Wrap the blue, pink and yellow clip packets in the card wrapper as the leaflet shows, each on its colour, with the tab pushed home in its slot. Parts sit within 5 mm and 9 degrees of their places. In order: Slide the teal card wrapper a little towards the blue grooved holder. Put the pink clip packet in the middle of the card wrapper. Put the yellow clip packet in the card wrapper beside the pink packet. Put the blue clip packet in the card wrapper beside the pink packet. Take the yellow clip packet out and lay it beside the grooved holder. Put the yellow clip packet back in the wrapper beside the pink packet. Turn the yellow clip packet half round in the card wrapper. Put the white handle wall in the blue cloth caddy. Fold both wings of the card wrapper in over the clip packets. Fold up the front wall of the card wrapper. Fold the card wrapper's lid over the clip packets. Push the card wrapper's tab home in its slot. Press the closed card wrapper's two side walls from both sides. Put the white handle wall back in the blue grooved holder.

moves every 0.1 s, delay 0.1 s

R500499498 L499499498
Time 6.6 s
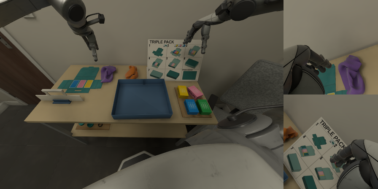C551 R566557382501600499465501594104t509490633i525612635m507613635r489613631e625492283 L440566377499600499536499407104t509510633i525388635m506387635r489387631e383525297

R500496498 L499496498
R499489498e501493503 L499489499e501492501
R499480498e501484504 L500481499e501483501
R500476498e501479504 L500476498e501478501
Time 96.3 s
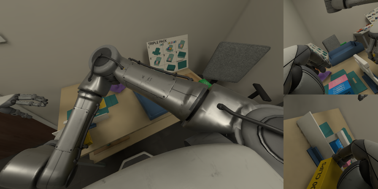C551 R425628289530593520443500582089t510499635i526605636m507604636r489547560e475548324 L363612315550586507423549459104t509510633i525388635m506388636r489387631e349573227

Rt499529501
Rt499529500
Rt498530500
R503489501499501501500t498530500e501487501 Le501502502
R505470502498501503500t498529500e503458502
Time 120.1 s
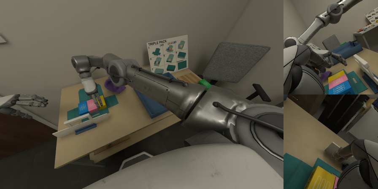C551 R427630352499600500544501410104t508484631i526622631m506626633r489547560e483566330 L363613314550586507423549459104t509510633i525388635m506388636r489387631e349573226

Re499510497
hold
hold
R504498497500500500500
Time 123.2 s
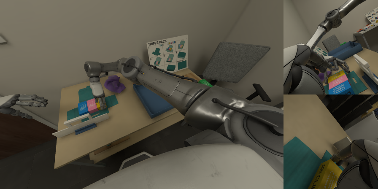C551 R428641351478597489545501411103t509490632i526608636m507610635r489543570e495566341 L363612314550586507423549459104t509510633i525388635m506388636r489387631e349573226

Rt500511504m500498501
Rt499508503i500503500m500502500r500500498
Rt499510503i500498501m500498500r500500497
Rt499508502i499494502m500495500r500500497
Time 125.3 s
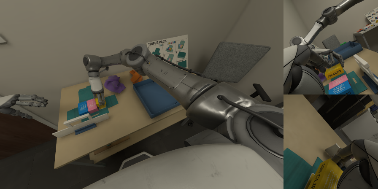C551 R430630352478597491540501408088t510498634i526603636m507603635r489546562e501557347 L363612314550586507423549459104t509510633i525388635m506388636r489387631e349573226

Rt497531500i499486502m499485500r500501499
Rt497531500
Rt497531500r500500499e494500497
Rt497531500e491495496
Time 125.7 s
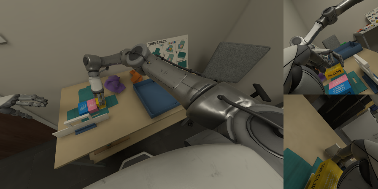C551 R430630352478597491540501408088t510498634i526603636m507603636r489547561e501556347 L363612314550586507423549459104t509510633i525388635m506388636r489387631e349573226

R501498498t497531500e492492496
Rt496531500i499486501e491490496
R504494499500505499500t496531500
R509488500501512499500t496531500e513481508 Le501503504
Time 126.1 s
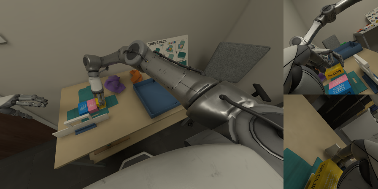C551 R430630352478597491539500408088t510498634i526603636m507603636r489547560e500551347 L363612314550586507423549459104t509510633i525388635m506388636r489387631e349573226

R510487500501517499500t496531500e521478513
R508491498501519500500t496531500
R506496497500519500500t496530500
R505496498500519501500t496530500
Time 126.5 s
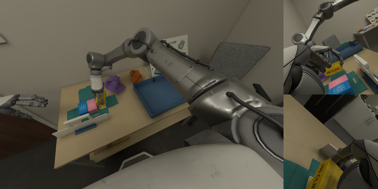C551 R433627352478598498516502401088t510498634i526603636m507603636r489547560e510542352 L363612314550586507423549459104t509510633i525388635m506388636r489387631e349573226

R505497499500519501500t495530500
R505497499500519501500t495530500
R505497498500518501500t495530500
R504497498500518501500t495530500
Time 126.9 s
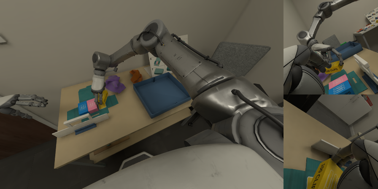C551 R434626352478598505488502401088t510498634i526603636m507603636r489547560e519538356 L363612314551586507423549459104t509510633i525388635m506388636r489387631e349573226

R504498498500519501500t495530500
R503498498500519501500t495530500
R503498497500518501500t495530500
R503498497500518501500t494530499m500485499
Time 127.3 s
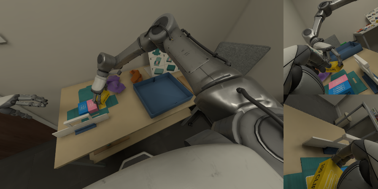C551 R434626352480597511461502408088t510498634i526603636m507603636r489547560e526534358 L363612314550586507423549459104t509510633i525388635m506388636r489387631e349573226

R502498498501518501500t494530499
R502498498501519500500t494530499
R501499498500519500500t494530499
R501499498500518501500t494530499
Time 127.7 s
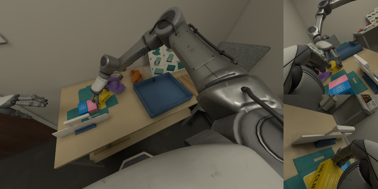C551 R434626351485597517434503425088t510498634i526602636m508603636r489547560e530530358 L362612314550586507423549459104t509510633i525388635m506388636r489387631e349573226

R501498498501518501500t494530500
R501498498501518501500t494529500i499487501m499486499
R500498497501518501500t494528500
R500499498501519500500t494528500
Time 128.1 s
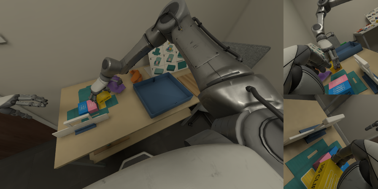C551 R434626352488597521419503442088t510498634i526602636m508602636r489547560e531525357 L362612314550586507423549459104t509510633i525388635m506388636r489387631e349573226

R499499498501519500500t494528500i500488501
R499499498501518501500t493528500
R499498498501518501500t493528500
R499498499501518500500t493527500m499487499
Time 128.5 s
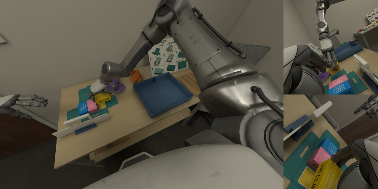C551 R433626352495597525405503470088t510498634i527602636m508602636r489547560e526518354 L362612314550586507423549459104t509510633i525388635m506388636r489387631e349573226

R499498499501518500500t493527500i499489501
R499499499501519500500t493527500
R499499498501519500500t493527500
R498498499501518501500t493527500
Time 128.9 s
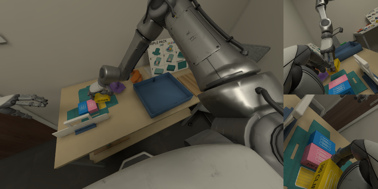C551 R433626352502597525400503494088t510498634i527602636m508602636r489547560e518512349 L362612314550586507423549459104t509510633i525388635m506388636r489387631e349573226

R498499499501518501500t493526500
R498499499501518500500t493526500
R497499499501519500500t493526500m499488500
R497499499501519500500t493526500
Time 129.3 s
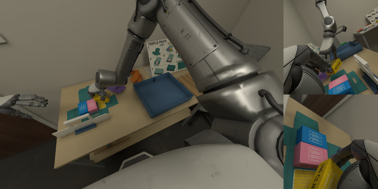C551 R432626352508597525402503521088t510498634i527602636m508602636r489547560e509508343 L363612314550586507423549459104t509510633i525388635m506388636r489387631e349573226

R497499499501518500500t493526500e479498488
R498499499501518500500t493526500e484503492
R498500499501519500500t493526500e486507494
R497501499501519500500t493526500e486509495
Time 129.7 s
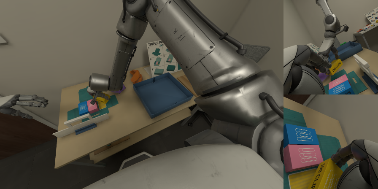C551 R431627353515596522414502551088t510498634i527602636m508603636r489547560e503508340 L363612314550586507423549459104t509510633i525388635m506388636r489387631e349573226

R496500499501518500500t492526500e486510496
R495500499501518500500t492526500e487513498
R495501499501518500500t492526500e489516499
R496501499501518500500t492526500e490519501
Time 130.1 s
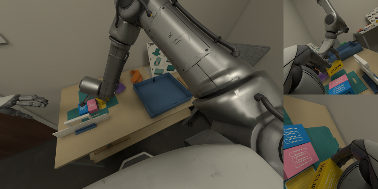C551 R430627353520596518428502570088t510498634i527602636m508603636r489547560e499513339 L363613315550586507423549459104t509510633i525388635m506388636r489387631e349574226

R496501500501518501500t492526500e492520502
R497501499501516501500t492526500e494522504
R498506499501513500500t492526500e495527506
R498514499501510500500t492525500e496533507
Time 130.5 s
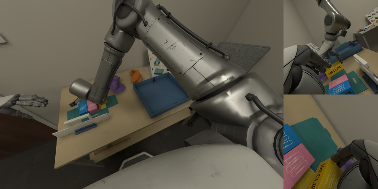C551 R428628353523596513448501585088t510498634i527602636m508603636r489547560e497521341 L363612315550586507423549459104t509510633i525388635m506388636r489387631e349573226

R499515499501506500500t492525500e496529505
Rt492525500
Rt492525500
Rt492525500
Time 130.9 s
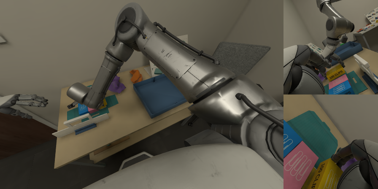C551 R428633353525596512455500589088t510498634i527602636m508602636r489547560e496527342 L363612314550586507423549459104t509510633i525388635m506388636r489387631e349573226

Rt492525500
Rt492525500
R501499500t492525500
R500499501t492525500m500487500
Rt492525500
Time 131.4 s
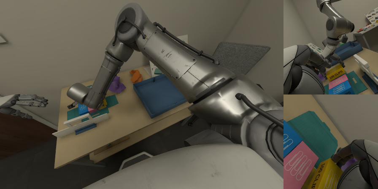C551 R428633353525596512454500589088t510498634i527602636m508602636r489547560e496527342 L363612314550586507423549459104t509510633i525388635m506388636r489387631e349573226

Rt491525500
Rt491525500
Rt491526500
R501501500t492526500i499489502
R500506500t492526500
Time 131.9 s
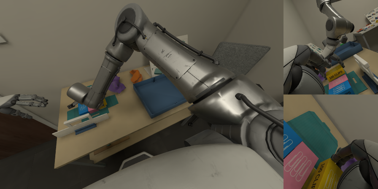C551 R427634354525596512454500589088t510498634i527603636m508602636r489547560e496528342 L363612315550586507423549459104t509510633i525388635m506388636r489387631e349573226

R499512499500501500500t492526500
R499513499t492528500i499487501m499486499
R499512499500501500500t492529499i499486501m499485499
R498509498t492530499
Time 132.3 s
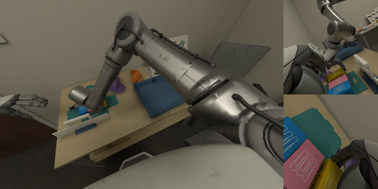C551 R427639354525596512456501590088t510498634i527602636m508602636r489547560e495533342 L363612314550586507423549459104t509510633i525388635m506388636r489387631e349573226

R498506497t492530499
R499502498t492529500i499487501m499486499
Rt492528500i499488501m499487499
Rt492527500
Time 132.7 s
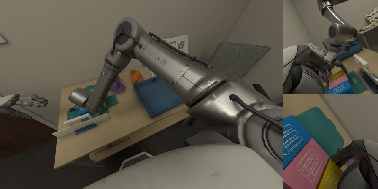C551 R426641353525596512456500590088t510498634i527602636m508602636r489547560e493535342 L363612315550586507423549459104t509510633i525388635m506388636r489387631e349573227

Rt492527500i499489501
Rt499495500i499496501m500509500
Ri500509498m500513499
Rt500498501i501513497m500513499
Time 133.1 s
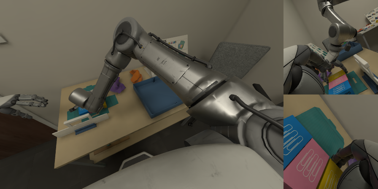C551 R426641353525596512456500590097t509493634i526603636m508609636r489547560e493535342 L363612315550586507423549459104t509510633i525388635m506388636r489387631e349573227

Rt499496499i502513497m500514498
Rt499488495i501506499m500508499
Rt498481491i500502500m500506500
Rt499491496i500505498m500503500
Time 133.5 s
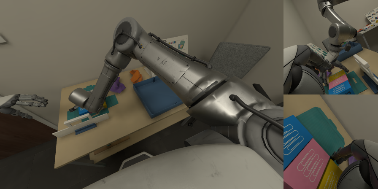C551 R426641353525596512456500590104t508481629i527616633m508622635r489547560e493535342 L363612315550586507423549459104t509510633i525388635m506388636r489387631e349573226

Rt500504502i499506498m499502500
Rt501510505i499505498
Rt501506503
Rt500501501
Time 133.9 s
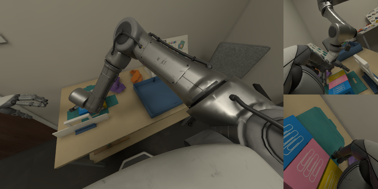C551 R426641353525596512456500590104t508485631i526622631m507624635r489547560e493535342 L363612315550586507423549459104t509510633i525388635m506388636r489387631e349573226

Ri499500500
hold
R501496499
R498485498
